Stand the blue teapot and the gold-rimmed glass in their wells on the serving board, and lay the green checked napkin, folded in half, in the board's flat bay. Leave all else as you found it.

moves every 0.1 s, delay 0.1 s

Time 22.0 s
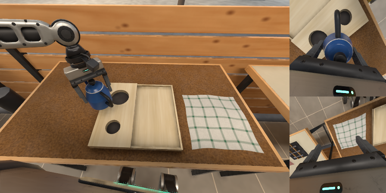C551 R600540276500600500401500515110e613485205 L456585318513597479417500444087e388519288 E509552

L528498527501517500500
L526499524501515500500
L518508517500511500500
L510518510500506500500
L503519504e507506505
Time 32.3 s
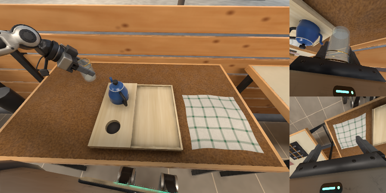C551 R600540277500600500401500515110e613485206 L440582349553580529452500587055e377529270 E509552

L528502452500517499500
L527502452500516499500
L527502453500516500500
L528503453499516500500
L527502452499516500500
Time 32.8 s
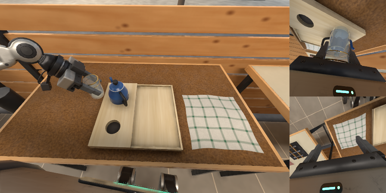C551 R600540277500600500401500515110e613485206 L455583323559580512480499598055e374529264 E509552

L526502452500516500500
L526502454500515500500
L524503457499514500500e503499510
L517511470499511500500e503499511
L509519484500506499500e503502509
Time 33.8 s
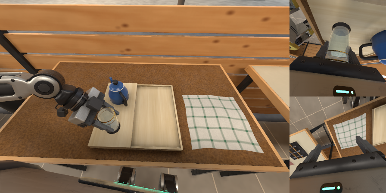C551 R600540277500600500401500515110e613485206 L472593293560580491515500599055e376531269 E509552

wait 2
L500501500
L500503500
L500505500
L500506500
L500506500
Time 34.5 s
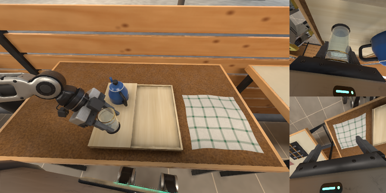C551 R600540277500600500401500515110e613485206 L472595293560580491515500599055e376531269 E509552

L500505500
L500505500
L500505500
L500505500
L500505500
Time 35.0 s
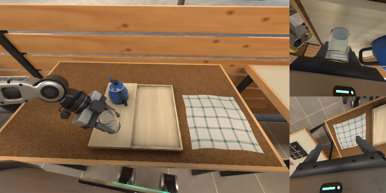C551 R600540277500600500401500515110e613485206 L472598293560580491515500599055e377532270 E509552

L500505500
L500505500
L500505500
L500500500
hold
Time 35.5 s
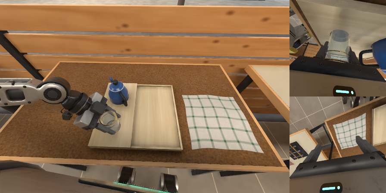C551 R600540277500600500401500515110e613485206 L473600293560580491515500599055e377533271 E509552

hold
hold
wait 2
L500500500500500500529
hold
hold
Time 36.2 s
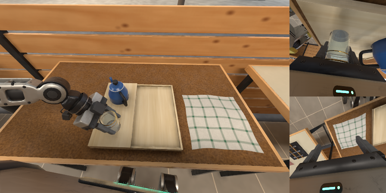C551 R600540277500600500401500515110e613485206 L473600293560580491515500599060e377533271 E509552

hold
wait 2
R501500500500501500500
R504502500501503501500
R509505501502508501500e506510497
R514508501502515502500e510516496
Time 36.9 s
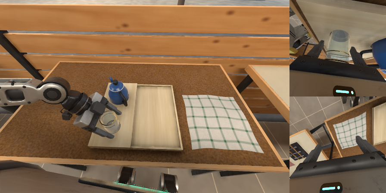C551 R601541277499600501402499518110e613486205 L473600293560580491515500599084e377533271 E509552

R518513502502520504500e512522495
R522519503502524505500e515528495
R523524505502528505500e516533497
R521530507501530506500e517539501 L500500500
R518536510499531506500e517542506
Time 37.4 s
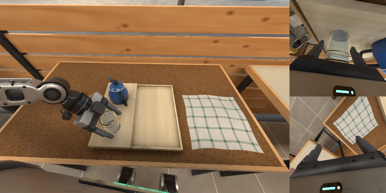C551 R612551278492599507420490559110e620499203 L472600293560580491515500599084e377533271 E509552

R514539514497531505500e515540513
R509541518496530504500e513540519
R503542521495528503500e511538524
R497540523494526501500e509534528
R493536524494523499500e505531531
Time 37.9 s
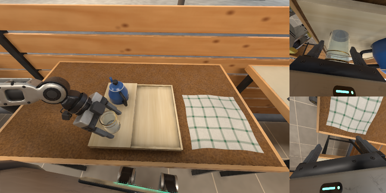C551 R617573288487599505465490593110e628521211 L472599293560580491515500599084e377533271 E509552

R491530525495520497500e502524531 Le500500501
R491525525497517495500e501517531
R491519523498514494500e499512529
R492514519498512495500e498509525
R494510514499509495500e498505518
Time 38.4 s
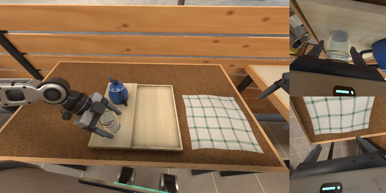C551 R612587301496600501498499600110e629534228 L472599293560580491515500599084e377533270 E509552

R496507509499505496500e499501511
R498503504500502498500
hold
R500500500
hold
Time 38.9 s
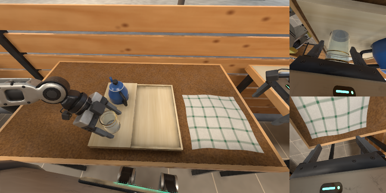C551 R611589304500600500505500600110e628535234 L472599293560580491515500599084e377533270 E509552

hold
R500501500500500500496 L493491501
R499501500500500500492 L486481502
R498502500 L478471503
R498502500500500501494 L477466504500500500495
R498502500 L496470506500500503500
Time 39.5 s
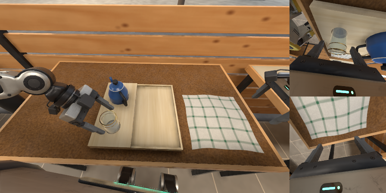C551 R610590305500600500505500600096e628535235 L465590294560580491514500599084e374531263 E509552

R499503500500500500492 L519479508501499507494e511495533
R498504501 L537492509501499510500e523493558
R498504500500500500492 L546501507501499510495e536493568
R498504500 L549505506501498510500e545492568
R497503500500500500491 L550506506501498510495e554491563
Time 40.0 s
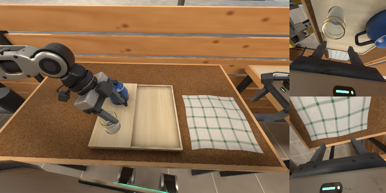C551 R609592305500600500505500600080e628535235 L480583298547588493513501599069e382528281 E509552

R497503500 L550505507501498509500e560491554
R497504500500500500492 L549505507501498509495e564492544
R497504500 L549505506501499509500e568493536
R497503500500500500493e499500503 L549505506501499509495e569493527
R498504500e500501500 L549506506502499509500
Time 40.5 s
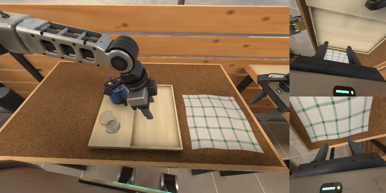C551 R607594305500600500505500600056e628537235 L508587302530595496510501600054e416524309 E509552

R498505500500500500494e500503500 L549506506501499510495
R498502501 L550504506501498509500
R498502500500500501495 L549505506502498509494
R498502500 L549505506502499509500
R499502499499500500497 L548505506501499509497
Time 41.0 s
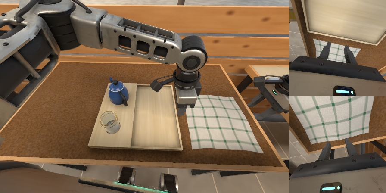C551 R606596305499600500505500600045e628537236 L535589305511599499507500600043e454522314 E509552

R499502499 L540508505501499508500
R499502500 L531511504501500506500
L518514503501500503500
R499501500 L507515502
L501511501
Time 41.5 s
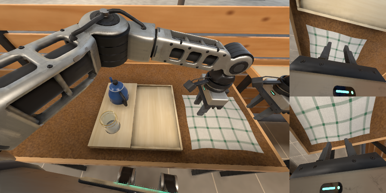C551 R606597305500600499505501600042e628537236 L552595307500600500505500600040e480527306 E509552

R499500500500500500497
R500500500500500500497
hold
hold
R500508500 L501508500e502501499
R500518499501501500500e500502499 L501517500e504506498
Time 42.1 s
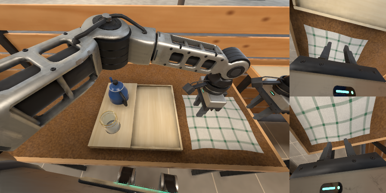C551 R606597305500600499505501600039e628537236 L552597308500600500505500600040e481528305 E509552

R500525499e499505500 L501524500e504512498
R501526499 L501527500
R500523500 L501524500
R500518500 L500518500
R500512500 L500512500
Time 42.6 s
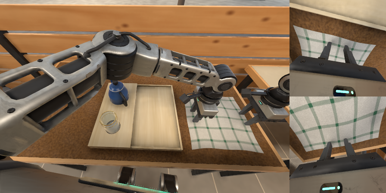C551 R606610304500600500506500600039e627540237 L552610308500600500505500600040e483534304 E509552

R500508500 L500508500
R500504500 L500505500
hold
hold
R499502500500500500490 L499502500500500500490
R499502500500500500490 L498502500500500500490
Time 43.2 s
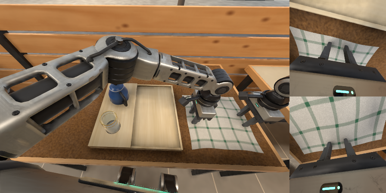C551 R606612304500600500506500600039e627542237 L553612308500600500505500600040e484537303 E509552

R498502500500500500490 L498502500500500500490
R498502500500500501490 L498502501500500501490
R498502500500500501490 L497502501500500501490
R498502500500500500490 L497502501500500500490
L497502501500500500490
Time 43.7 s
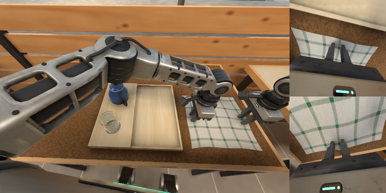C551 R605612304500600500506500600020e627542237 L552612307500600500506500600019e483537304 E509552

R498502501500500501495 L497502501500500501495
R497502501500500501495
L497502501500500500495
R498502500
L497502501
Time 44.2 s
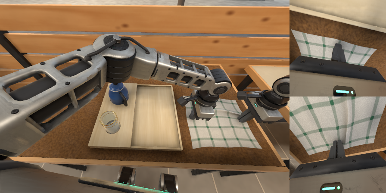C551 R605612305500600500506500600002e627542238 L551612308501600500506500600000e482537304 E509552

R497501500 L497501501500500501500
R497500500 L497499501
R497496500 L497495500
R498492499 L498491500
R499493500 L499493500
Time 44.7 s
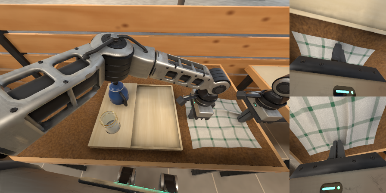C551 R603612304500600500506500600002e627542238 L550611307500600500506500600000e481536305 E509552

R500497500
hold
hold
hold
L500496500500500500516
L500492500500500500540
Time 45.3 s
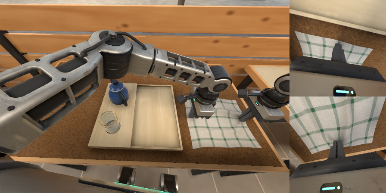C551 R603610304499600500506500600002e627541237 L550610308500600500506500600000e481535305 E509552

L500492500
L500493500
hold
hold
L500500500
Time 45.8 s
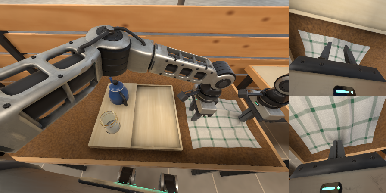C551 R603610304500600500506500600002e627541237 L550606308500600500506500600040e480533306 E509552

hold
L501501500
L505505499
L509509498
L507512499e510504494
L503512500
L500510500
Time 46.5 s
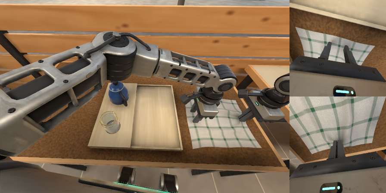C551 R603610304500600500506500600002e627541237 L553610307500600500506500600040e483535304 E509552

L500509499
L500505500
hold
hold
L500503500500500500490
L500503500500500500490
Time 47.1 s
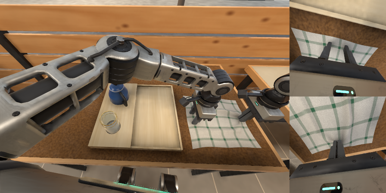C551 R603610304500600500506500600002e627541237 L553613307500600500506500600040e484537303 E509552

hold
hold
L500503500500500500492
hold
hold
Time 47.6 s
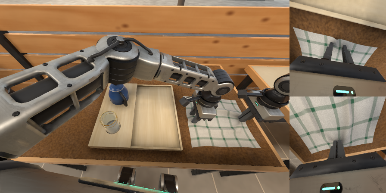C551 R603610304500600500506500600002e627541237 L553613307500600500506500600023e484537303 E509552

hold
L500503500500500500490
L500503500500500500490
hold
hold
L500503501500500500494
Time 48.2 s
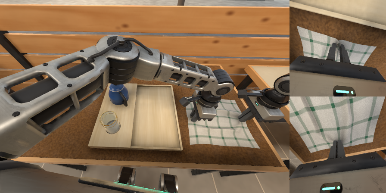C551 R603610304500600500506500600002e627541237 L553613307500600500506500600014e484537303 E509552

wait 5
L500500500
hold
hold
hold
hold
L500501500500500500495
L500502500
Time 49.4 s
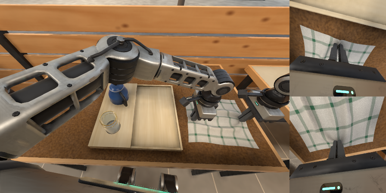C551 R603610304500600500506500600002e627541237 L553613307500600500506500600007e484537303 E509552

hold
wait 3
L500501500
L500500500
L500496500
L500492500
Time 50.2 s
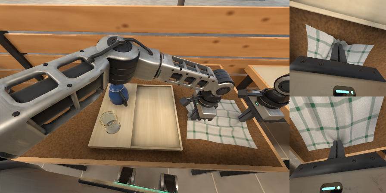C551 R603610304500600500506500600002e627541237 L553613307500600500506500600002e484537303 E509552

L500493500
hold
hold
hold
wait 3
R501491500 L499491500
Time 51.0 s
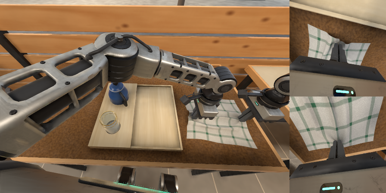C551 R603610304500600500506500600002e627541237 L553610307500600500506500600002e484535303 E509552

R502481500 L498481500
R502470499 L498471500
R501463499 L499463501
R501457500e501495499 L500456501e497474502
R500453500e501490502 L499453500e497473501
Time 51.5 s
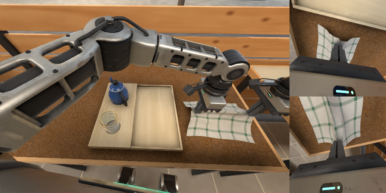C551 R604595304499600500506500600002e628538236 L553595307500600500506500600002e482529305 E509552

R498453501499498500500e500487506 L497452499500499501500e494474500
R494453504500496500500 L493454498500497500500e492474501
R485462509500492500500 L484463494499491500500e484475504
R475473515499487499500 L475473490499486501500e476481507
R468487519500484499500 L470486489500484501500e472487509
